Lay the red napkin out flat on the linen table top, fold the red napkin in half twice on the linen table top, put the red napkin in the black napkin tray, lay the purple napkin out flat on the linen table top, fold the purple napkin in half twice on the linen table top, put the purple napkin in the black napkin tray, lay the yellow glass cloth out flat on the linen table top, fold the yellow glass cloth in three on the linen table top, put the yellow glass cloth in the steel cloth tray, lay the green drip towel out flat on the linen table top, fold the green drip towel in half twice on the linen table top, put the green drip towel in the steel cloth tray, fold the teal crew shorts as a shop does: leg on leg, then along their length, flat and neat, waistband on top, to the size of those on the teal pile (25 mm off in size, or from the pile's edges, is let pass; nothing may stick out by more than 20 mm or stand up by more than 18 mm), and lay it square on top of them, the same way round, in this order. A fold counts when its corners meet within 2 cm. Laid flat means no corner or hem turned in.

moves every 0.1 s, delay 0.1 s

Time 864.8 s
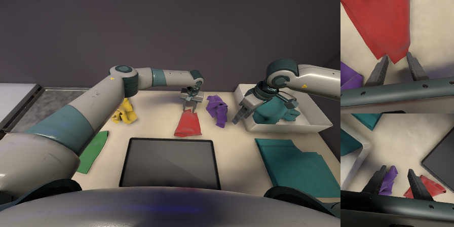C556 R583629331500600500412500452060e654556285 L529671374500600500403500525051e454580342

hold
L499501499500500499490
L499501499501500499490
R499499499 L499501499501500500503
hold
L498501499500500500500
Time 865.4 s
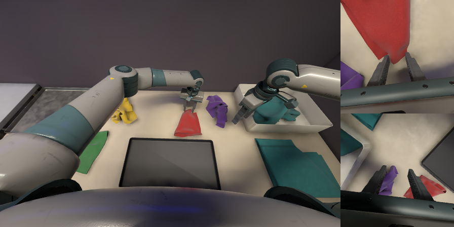C556 R583629331500600500412500452060e654556285 L530671374500600500403500525044e454579342

hold
L498501499500500499490
L498501499500500500490
hold
L499502499
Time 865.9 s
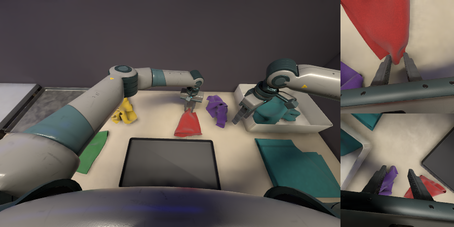C556 R583629331500600500412500452060e654556285 L529671374500600500403500525034e454579342

hold
hold
L499502499500500499494
hold
L499501499500500500491
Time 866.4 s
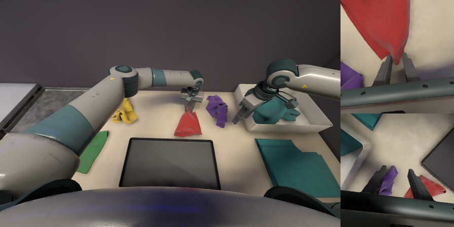C556 R583629331500600500412500452060e654556285 L529671374500600500403500525029e454580342

hold
L499502499500500500494
hold
L498501499500500499494
hold
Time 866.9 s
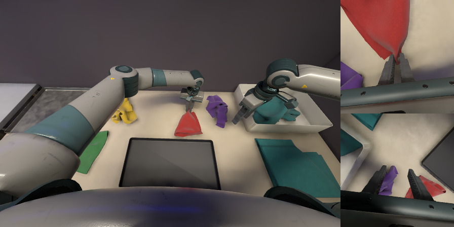C556 R583629331500600500412500452060e654556285 L529671374500600499403500525007e454580342

L498502499
hold
L499502499501500500495
hold
L499501499
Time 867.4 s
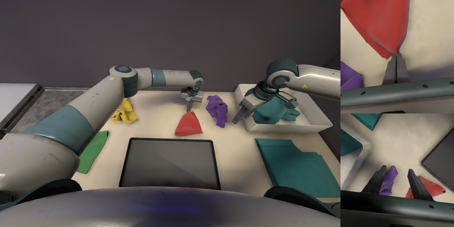C556 R583629331500600500412500452060e654556285 L529671374500600500403500525002e454580342

hold
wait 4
L498498499
L498493499
L498486499
L499479499
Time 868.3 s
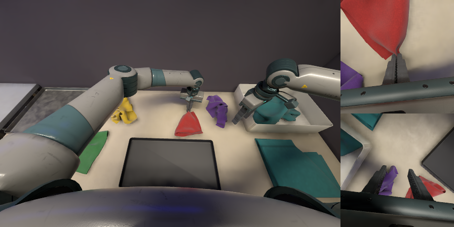C556 R583629331500600500412500452060e654556285 L529670374500600500403500525002e453579342

L499476499e500485504
L500476499
L499479499
L499484498
L499490499
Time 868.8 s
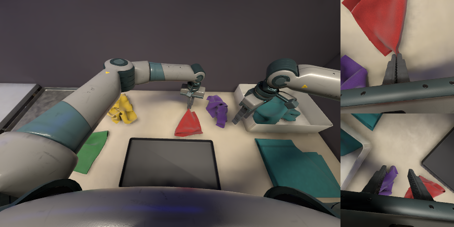C556 R583629331500600500412500452060e654556285 L529661374500600500403500525002e452574343

L499494499
hold
hold
hold
L497489497
L496477494500498500500
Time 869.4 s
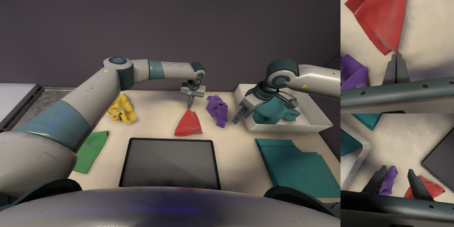C556 R583629331500600500412500452060e654556285 L529659374500600500403500525002e451572344

L493461491500497500500
L492450488499495500500
L491441487499495500500e487466506
Re499497502 L491438487499495500500
L492436488499495500500
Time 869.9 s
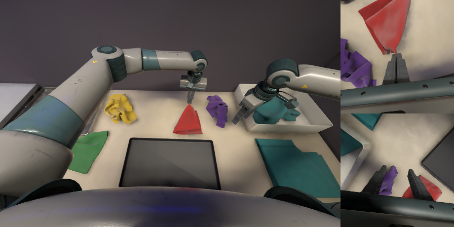C556 R583629331500600500412500452060e654555285 L527642370500600500402500519002e446564346

L493435490499494500500
L493435493499492501500
L494435495500491501500e497462499
L494435497500488500500
L494435498500485500500
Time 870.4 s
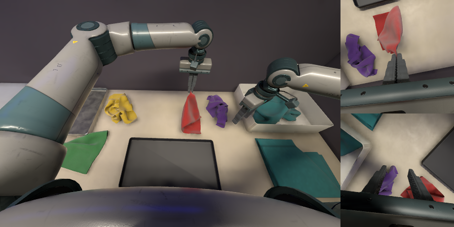C556 R583628331500600500412500452060e654554285 L525615368500600500400500509002e442547347

L494435498499483500500
L494436498499482500500e502461496
L495436498500482500500
L496436499500482500500
L497437499500482501500
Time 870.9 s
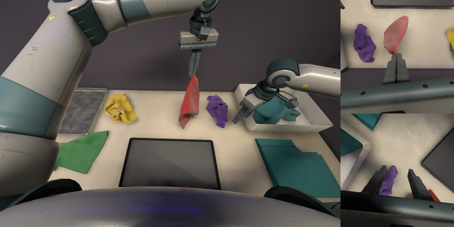C556 R583629331500600500412500452060e654555285 L523589367501600500401501485002e440532345

L498436500500482501500
L498435500500482500500e511461488
L498437499500483500500
L498445498500485500500e510461485
L498456498500488500500e509465486
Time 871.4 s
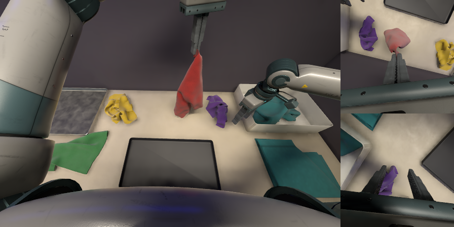C556 R583629331500600500412500452060e654554285 L522563368500600500408500460002e443516341

L498473499
hold
hold
hold
hold
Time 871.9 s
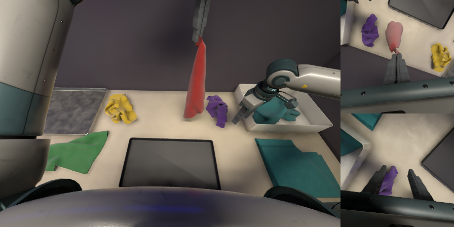C556 R583629331500600500412500452060e654555285 L522555368500600500412500453002e445507337

hold
hold
hold
hold
hold
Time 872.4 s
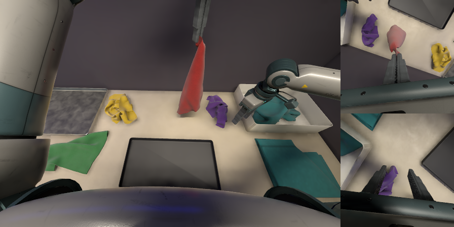C556 R583629331500600500412500452060e654555285 L522555368500600500412500453002e445507337

hold
hold
hold
hold
hold
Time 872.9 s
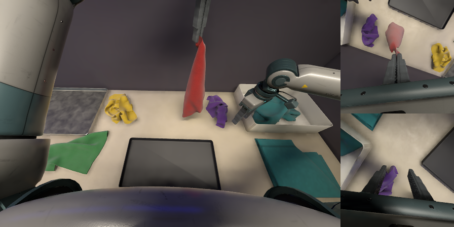C556 R583629331500600500412500452060e654555285 L522555368500600500412500453002e445507337

hold
hold
hold
hold
hold
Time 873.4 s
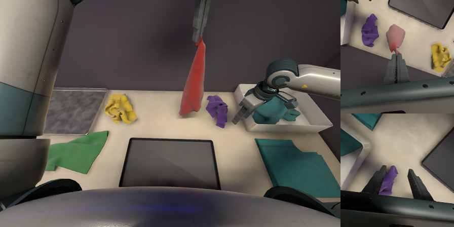C556 R583629331500600500412500452060e654555285 L522555368500600500412500453002e445507337

hold
hold
hold
hold
hold
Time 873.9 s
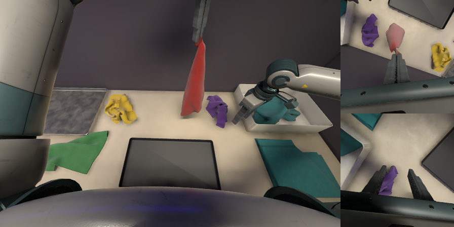C556 R583629331500600500412500452060e654555285 L522555368500600500412500453002e445507337

hold
hold
hold
hold
hold
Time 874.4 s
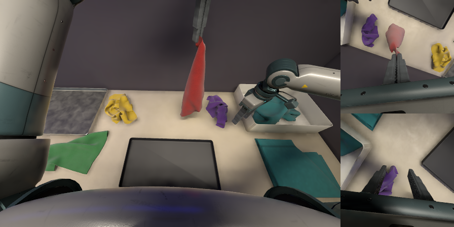C556 R583629331500600500412500452060e654555285 L522555368500600500412500453002e445507337

hold
hold
hold
hold
hold
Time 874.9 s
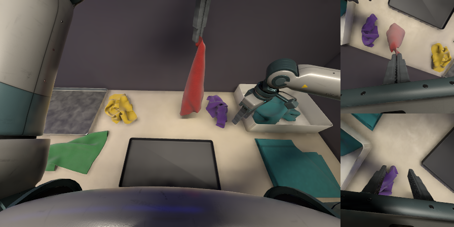C556 R583629331500600500412500452060e654555285 L522555368500600500412500453002e445507337

hold
L509499498
L521499498
L536501497e540500495
L541504497
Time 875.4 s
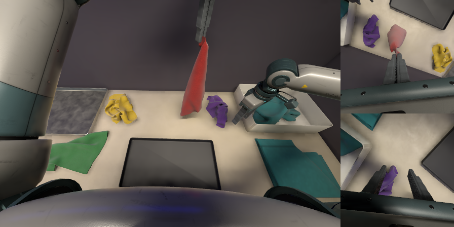C556 R584629331500600500412500452060e655555285 L526555368500600499412500453002e448507337

L522512498
L495520499
L470525500
L457527500
L454527500e455515509
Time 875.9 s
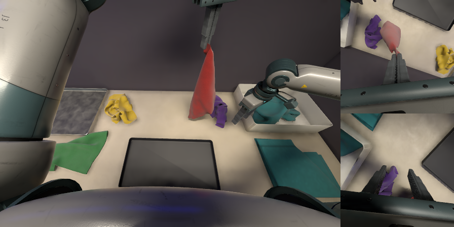C556 R583629331500600500412500452060e654555285 L529562368500600500412500453002e452510338

L456527499
R501499499500499500500 L459527499
R499499499500497500500 L459528499
R495499501500494500500 L458531500
R490499503500491500500 L458532500e460519502
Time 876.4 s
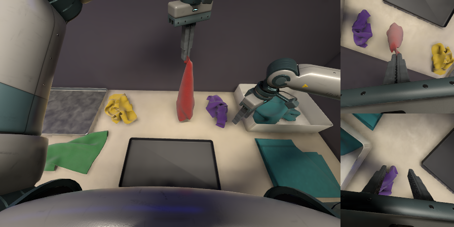C556 R583629331500600500413500451060e654554285 L512573368500600500412500453002e433516341

R486499505500489500500 L459534500
R482499506500488500500 L460533500
R479499508500488500500 L461534499
R476499510500488500500 L461534500
R474499511500488500500 L461534499
